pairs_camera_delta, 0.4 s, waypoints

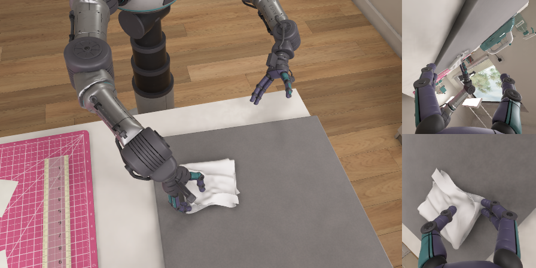R -15 124 667, 41 55 72, -67 72 -16, 33, tips 0 -23 96, 8 21 97, -8 22 97. L 163 -86 791, -29 91 -30, 64 -5 -77, 83, tips 0 50 95, 8 -49 96, -8 -49 96. Camera 1510, 3 -58 -82

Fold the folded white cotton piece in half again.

R: position x=+4 y=-14 z=-12 grip=+2 thumb thumb_x=+0 thumb_y=-1 thumb_z=+0 index index_x=+0 index_y=+1 index_z=+0 middle middle_x=+0 middle_y=+1 middle_z=+0 | L: position x=+0 y=+0 z=+0 thumb thumb_x=+0 thumb_y=+0 thumb_z=+0 index index_x=+0 index_y=+0 index_z=+0 middle middle_x=+0 middle_y=+0 middle_z=+0
